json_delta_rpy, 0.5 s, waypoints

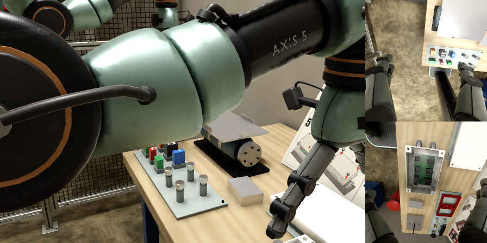R 489 -290 162, 0 0 -100, 99 13 0, 126, tips 0 -101 126, 12 102 129, -12 102 129. L 547 297 242, 0 0 -100, 0 -100 0, 126, tips 0 75 145, 12 -74 147, -12 -74 147. Base. Camera 193 -484 384, 42 84 -34, 89 -46 -1

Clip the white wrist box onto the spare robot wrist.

{"right": {"position": {"x": -11.6, "y": -9.6, "z": -9.6}, "rotation": {"roll": 0.0, "pitch": 0.0, "yaw": -9.8}, "thumb": {"thumb_x": 0.0, "thumb_y": -0.4, "thumb_z": -0.4}, "index": {"index_x": 0.0, "index_y": 0.3, "index_z": -0.3}, "middle": {"middle_x": 0.0, "middle_y": 0.3, "middle_z": -0.3}}, "left": {"position": {"x": -0.1, "y": 0.0, "z": 0.1}, "rotation": {"roll": 0.0, "pitch": -0.1, "yaw": 0.0}}}
